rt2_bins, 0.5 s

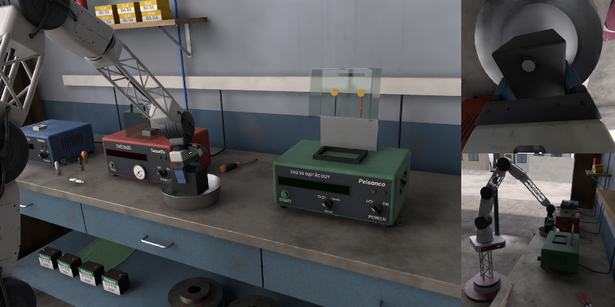R 538 531 943, 10 -10 -99, -70 -71 0, 70. Camera 400 -825 1466, 20 93 -32, 97 -24 -7

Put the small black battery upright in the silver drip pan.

0 128 128 124 128 128 128 92
